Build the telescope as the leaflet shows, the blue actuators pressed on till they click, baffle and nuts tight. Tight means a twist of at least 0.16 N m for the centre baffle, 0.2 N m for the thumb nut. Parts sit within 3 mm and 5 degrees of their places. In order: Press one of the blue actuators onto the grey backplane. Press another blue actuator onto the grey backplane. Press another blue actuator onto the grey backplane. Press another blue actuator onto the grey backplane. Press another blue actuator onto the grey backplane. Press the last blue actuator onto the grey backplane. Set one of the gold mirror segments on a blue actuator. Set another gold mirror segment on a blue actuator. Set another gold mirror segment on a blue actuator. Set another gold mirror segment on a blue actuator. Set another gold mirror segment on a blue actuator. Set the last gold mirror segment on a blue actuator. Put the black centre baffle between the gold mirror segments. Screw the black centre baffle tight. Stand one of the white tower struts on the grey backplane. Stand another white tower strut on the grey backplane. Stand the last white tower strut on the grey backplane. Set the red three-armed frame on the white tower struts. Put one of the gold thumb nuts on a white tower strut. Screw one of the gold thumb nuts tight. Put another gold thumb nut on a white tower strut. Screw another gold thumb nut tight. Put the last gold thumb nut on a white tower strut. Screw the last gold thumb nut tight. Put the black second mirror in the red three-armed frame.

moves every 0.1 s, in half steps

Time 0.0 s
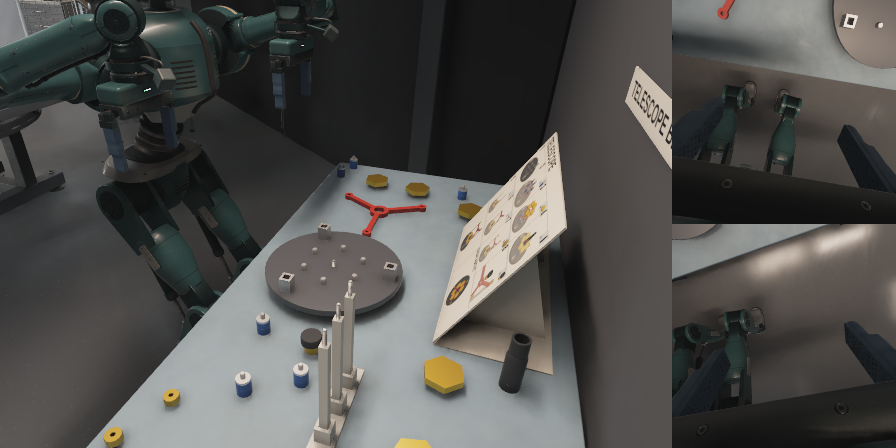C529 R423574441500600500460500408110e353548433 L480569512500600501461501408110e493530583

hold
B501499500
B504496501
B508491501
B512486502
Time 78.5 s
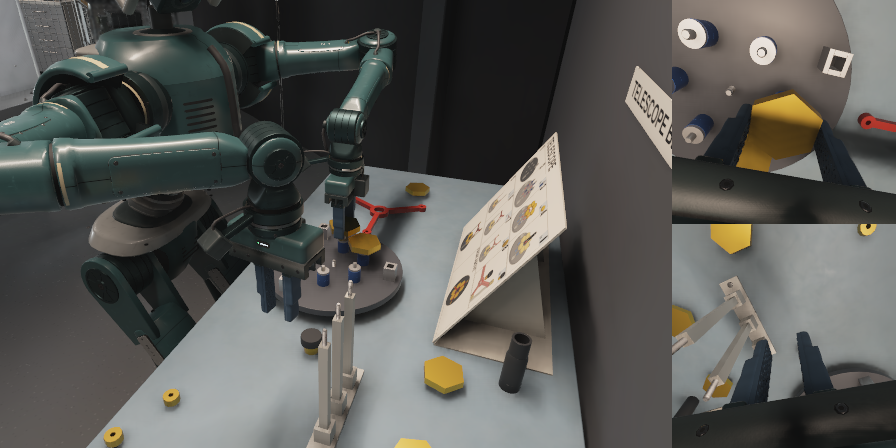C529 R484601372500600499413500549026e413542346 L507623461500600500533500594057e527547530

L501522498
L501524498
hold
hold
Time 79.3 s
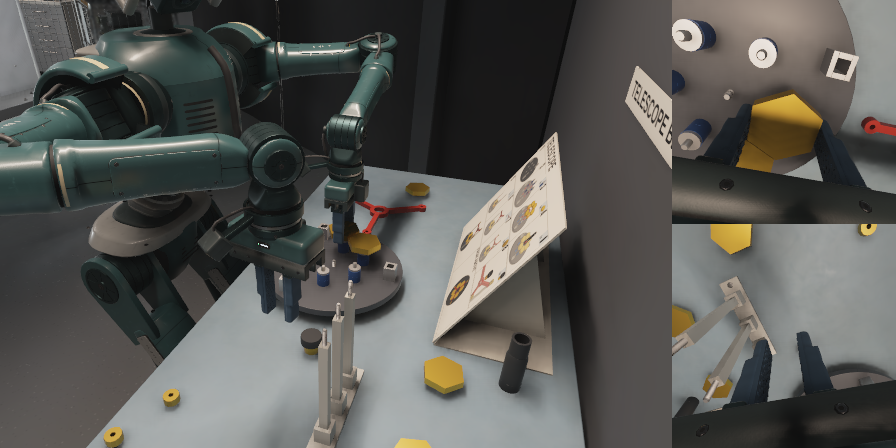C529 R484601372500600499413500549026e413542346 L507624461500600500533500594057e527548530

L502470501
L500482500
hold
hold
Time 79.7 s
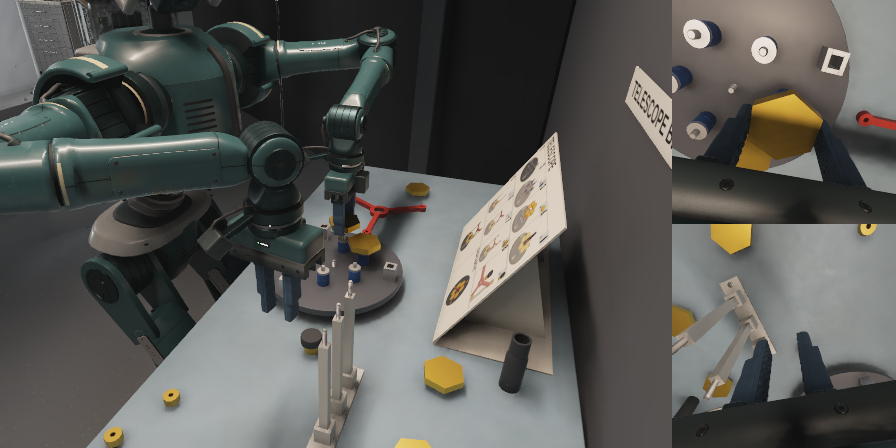C529 R484600372500600499413500549026e413542346 L507620461500600500533500594057e526546531

hold
L501502498
L499506497
L499514497
L500520500
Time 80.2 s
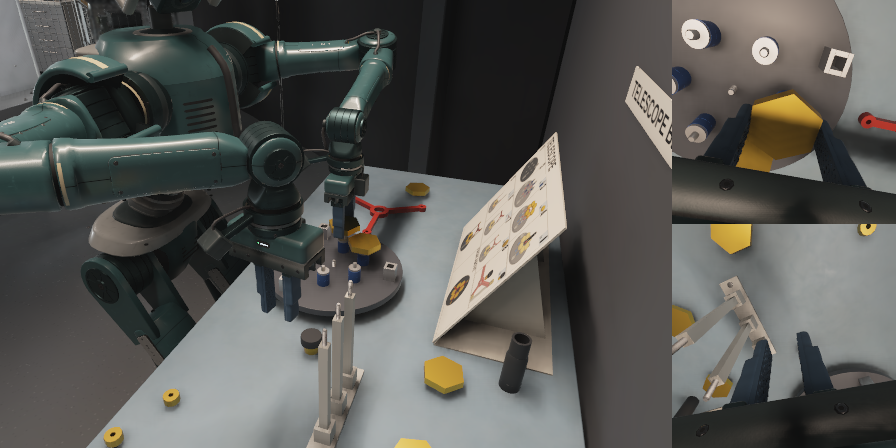C529 R484601372500600499413500549026e413542346 L507622460500600500533500594057e527546530

L500524500
L500522500
L500514500
hold
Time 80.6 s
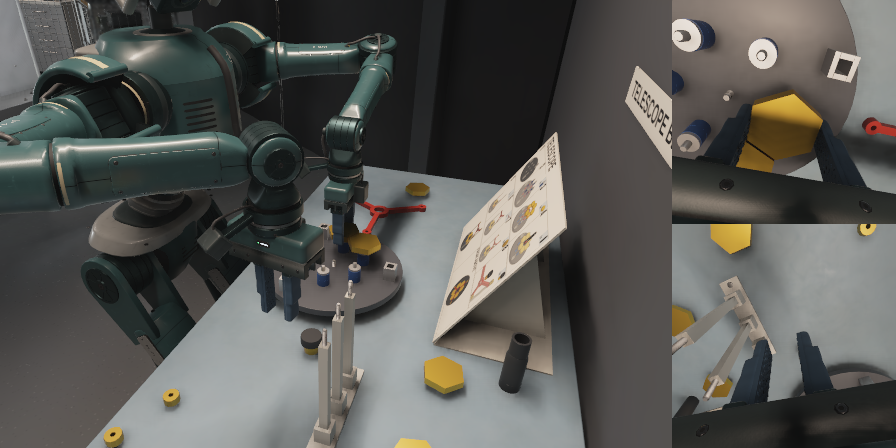C529 R484600372500600499413501549026e413542346 L507625461500600500533500594057e527549530

L500504500
hold
L500504500500500500512
hold
hold
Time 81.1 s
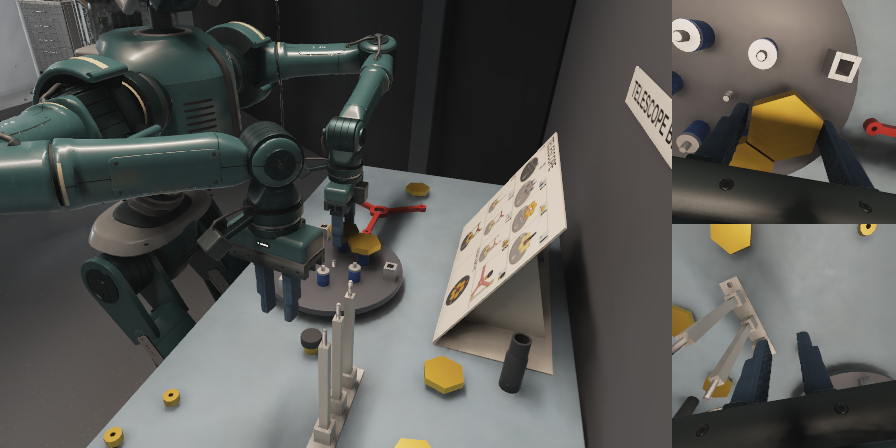C529 R484601372500600499413500549026e413542346 L507626461500600500533500594069e527549530

hold
hold
hold
L503476503
L508452512500498500509
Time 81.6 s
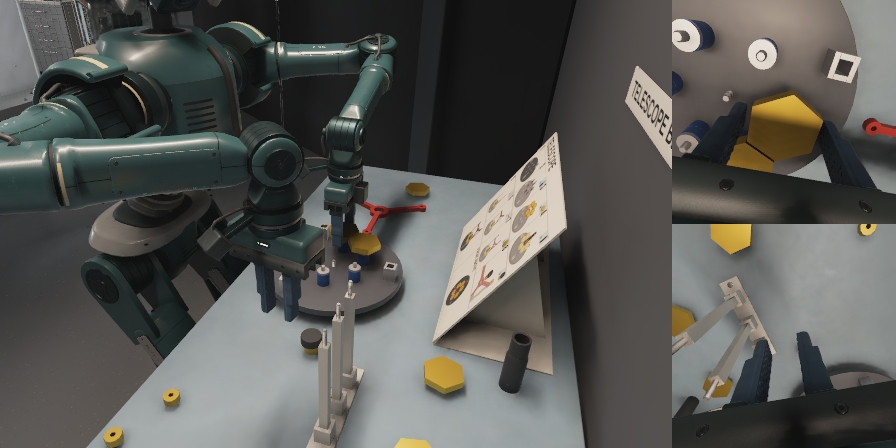C529 R484601372500600499413500549026e413542346 L507624461500600500533500594069e527548530

L521448536500496500500
L533460562500494500500e491472573
L547474584500492500500
L556484594500490500500
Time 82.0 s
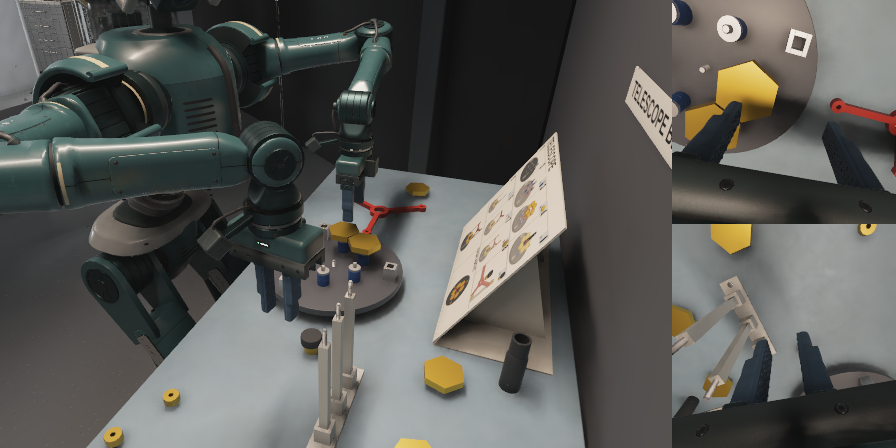C529 R484600372500600499413500549026e413541346 L514615472501600499529500596078e525543544

L558498599501490503500
L559506597502492501500
L559514596500492500500
L560518594500490500500e460510578
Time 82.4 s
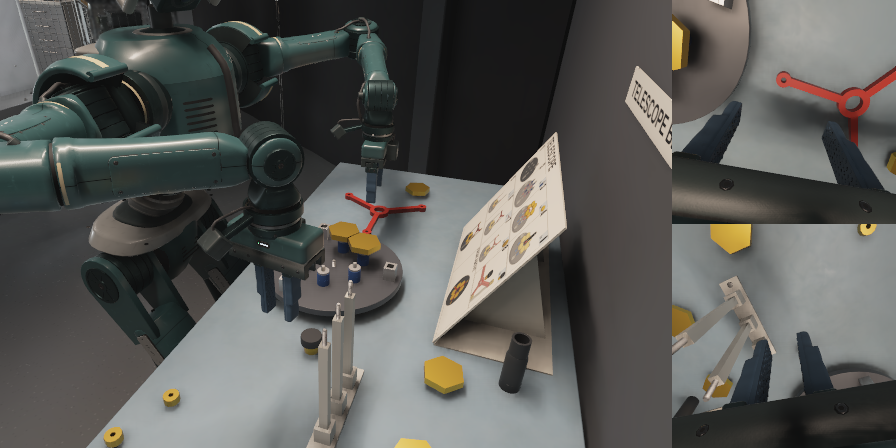C529 R484601372500600499413500549026e413542346 L526616493500600499523501597078e518545566

L560522594500490500500e459512569
L562524595501490498500e459510560
L560528594502492501500
L561526592500492500500
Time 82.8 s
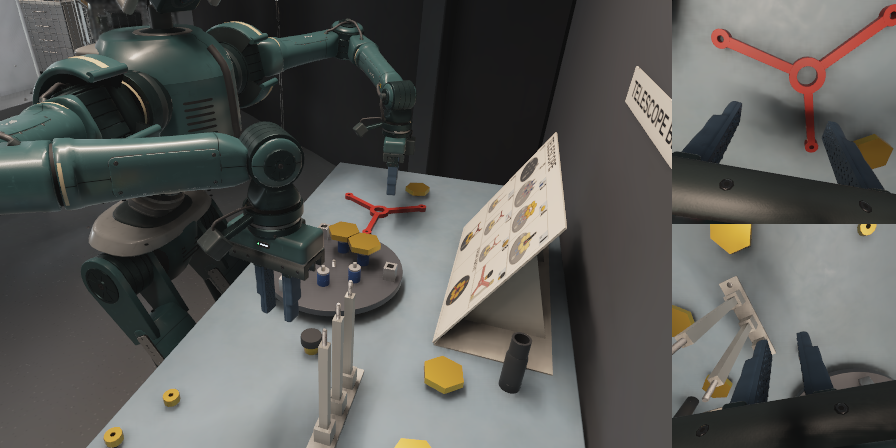C529 R484601372500600499413500549026e413542346 L539621513500600500516500599078e509547579

L560528594500490500500
L560530594501490498500
L560528594501490498500
L557526590501490498500
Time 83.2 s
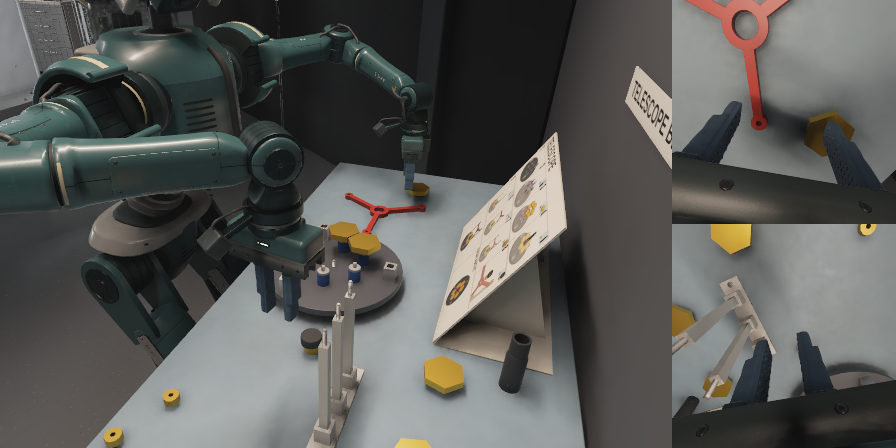C529 R484600372500600499413501549026e413542346 L550627530500600500510500599078e503551586

L551520581500492500500
L539514564500494500500e497500503
L523508537
hold
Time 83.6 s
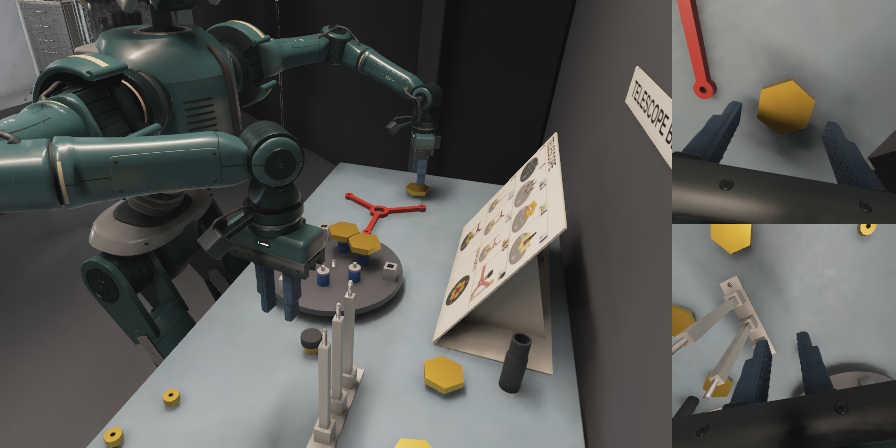C529 R484600372500600499413500549026e413541345 L560631546500600499505501600078e502552587

hold
L500500500
L500502500
L500522500500498500500
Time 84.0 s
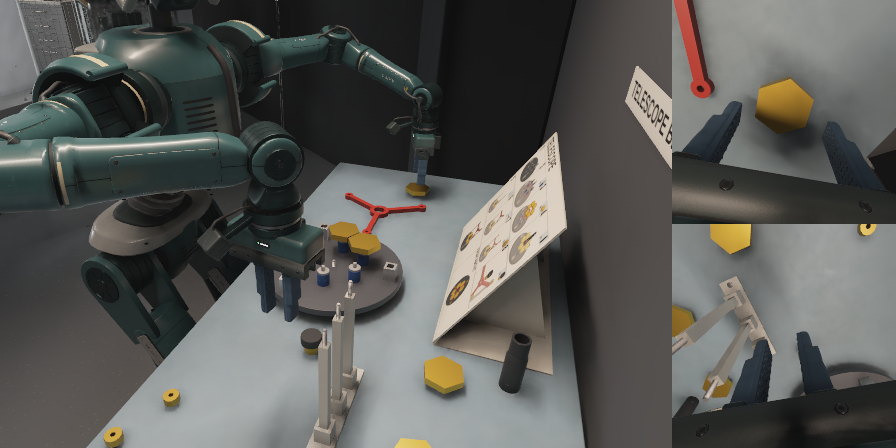C529 R484601372500600499413500549026e413541345 L560631546500600500505500600078e502552587

L501542498500496500500
L503552499
L503546499
L500528500
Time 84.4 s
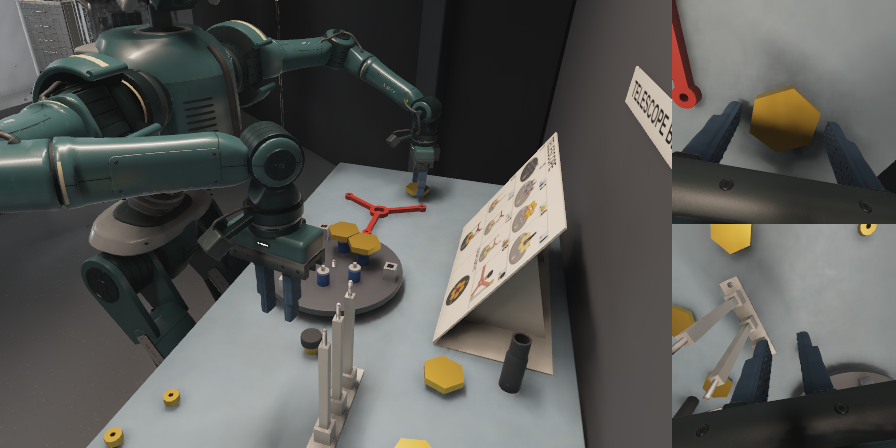C529 R484601372500600499413500549026e413541346 L560640546500600500503500600078e504554585

hold
hold
L500498500500500500460
L500500500500500500460
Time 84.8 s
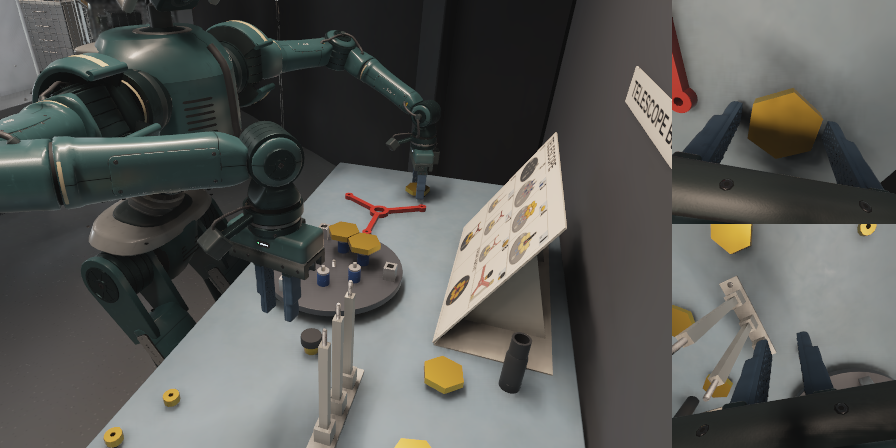C529 R484601372500600499413500549026e413541345 L560641546500600500503500600073e504555584

L500500500500500500460
L500500500500500500460
L500500500500500500490
L500500500500500500490
L500500500500500500490
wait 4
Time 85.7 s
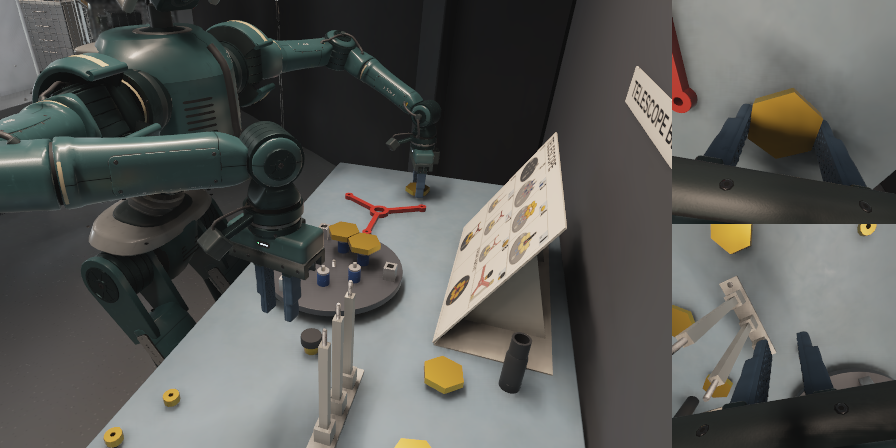C529 R484601372500600499413500549026e413541345 L560641546500600500503500600057e504555584

L493478490
L487456476500502500500
L472448450501504498500
L459454426500506500500
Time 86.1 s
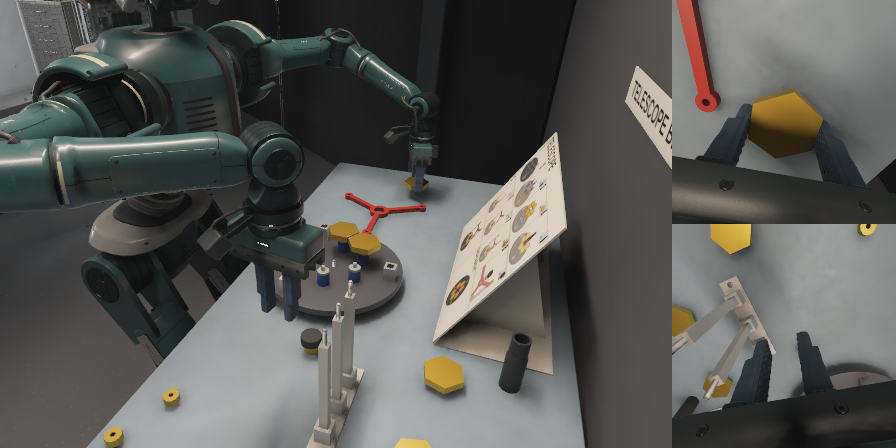C529 R484600372500600499413500549026e413541346 L557634541501600500505500600057e503553586

L450460413500508500500e514482484
L448462408500508500500
L446466407502508501500
L446468407501508503500
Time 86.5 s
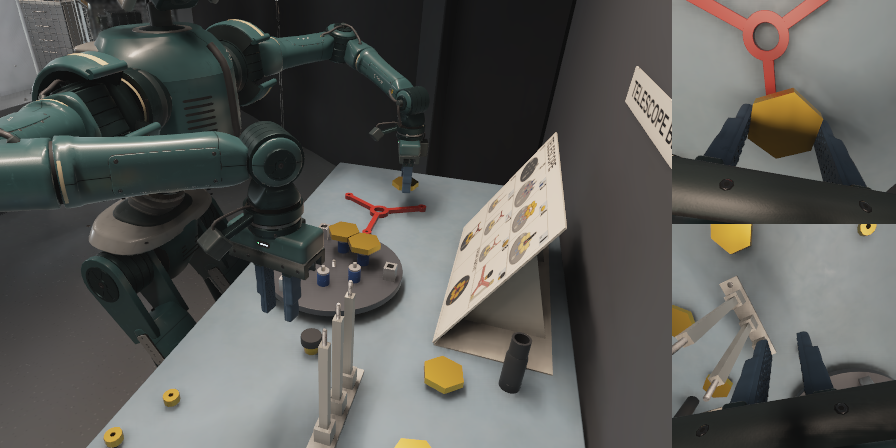C529 R484601372500600499413500549026e413541345 L548627524501600500509500600057e507550582

L445468404499508502500
L446470407500508500500e535484452
L445472404500508500500e539476439
L445472404499506502500
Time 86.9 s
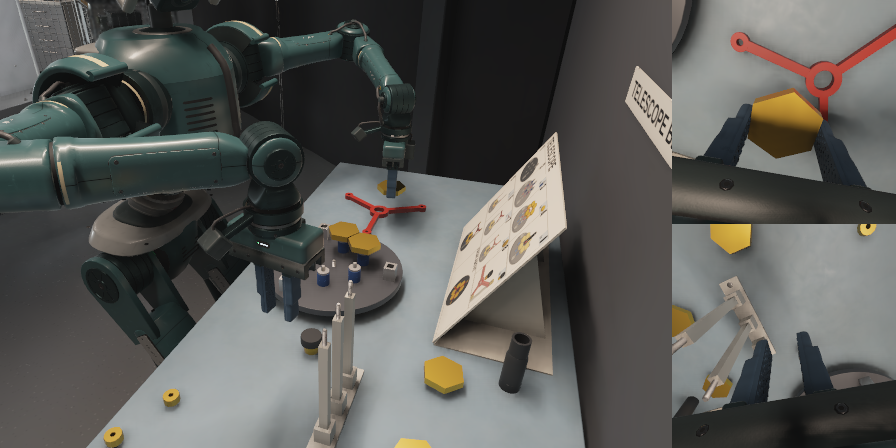C529 R484601372500600499413500549026e413542346 L536621504501600501515499599057e515546571

L445474404499506502500
L446476407500508500500
L445480404500508500500
L446480402500508500500
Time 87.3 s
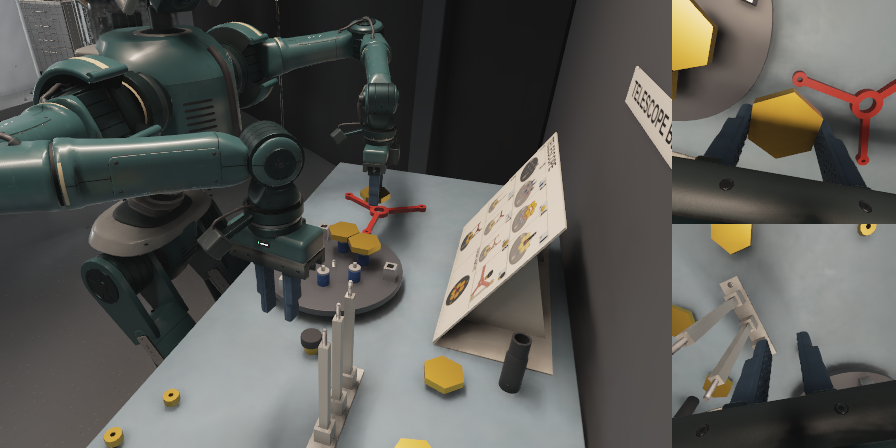C529 R484600372500600499413501549026e413542346 L523615482500600501521499598057e522543554

L446484402500508500500
L446488402497506501500e516486399
L447492401497506501500
L447496401498508499500
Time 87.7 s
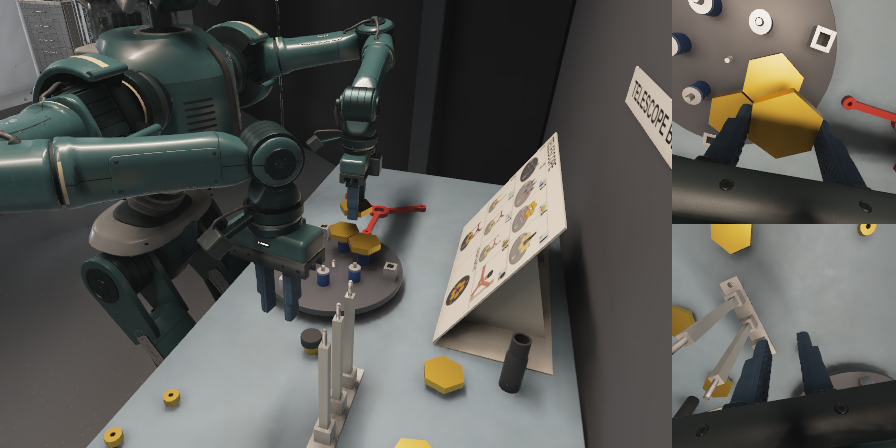C529 R484600372500600499413501549026e413541346 L512612461500600500526500597057e526541532

L446506402500508500500
L449514401500508500500
L455526407500506500500
L462534416498506499500
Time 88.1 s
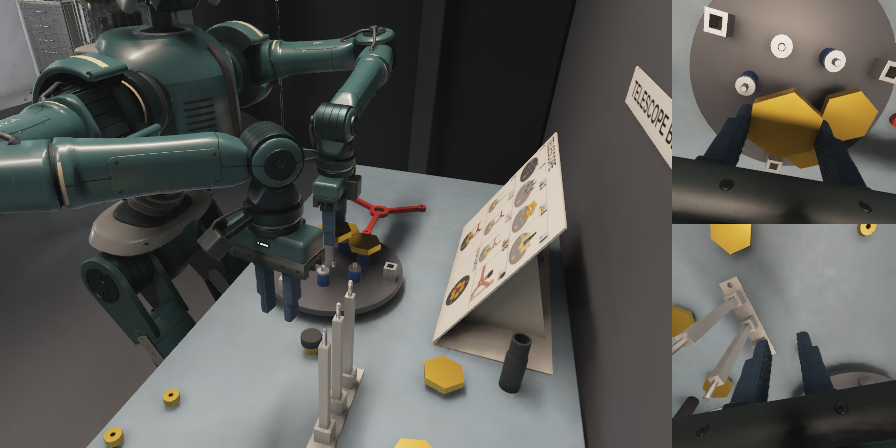C529 R484601372500600499413500549026e413541346 L502614443500600501531499595057e524543509

L474530442
L486520469498504499500
L496510489
L499504497
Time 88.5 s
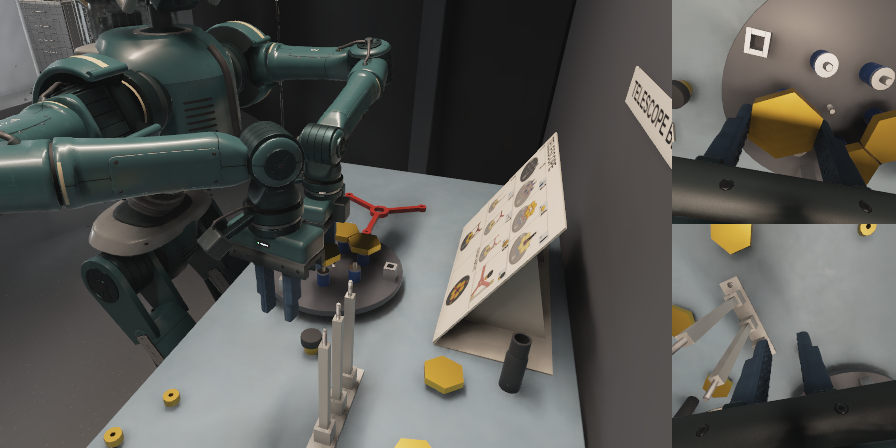C529 R484601372500600499413500549026e413541346 L497620432500600500534500594057e521547500

hold
hold
L502502501
L502504501500498500500
L502512501
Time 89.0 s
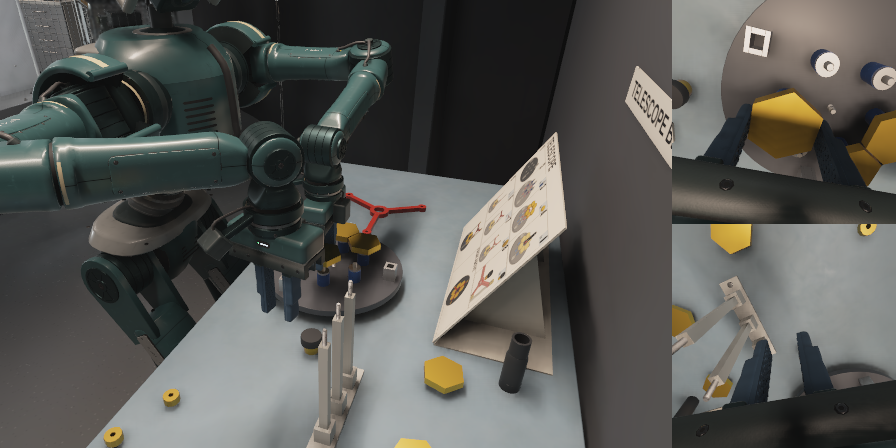C529 R484601372500600499413500549026e413541346 L497621432500600500533500594057e521547501

L500520500
L500524500
L500524500
L502516501
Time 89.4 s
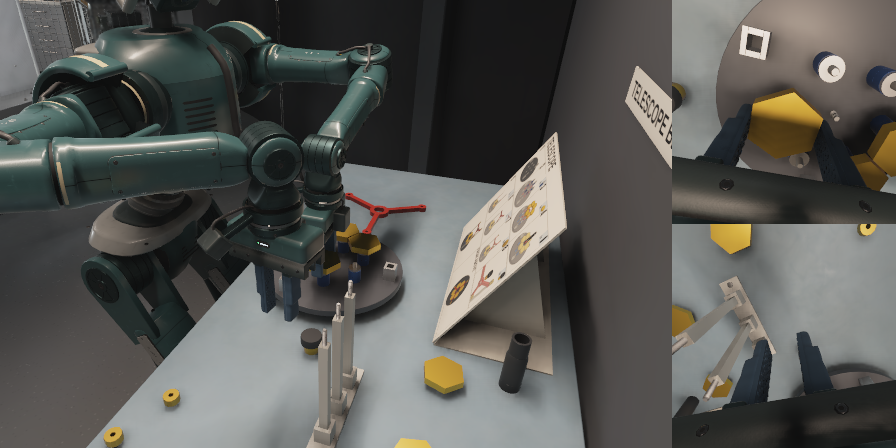C529 R484600372500600499413500549026e413541346 L497625432500600500533500594057e521550500

hold
hold
L502504501500500500512
hold
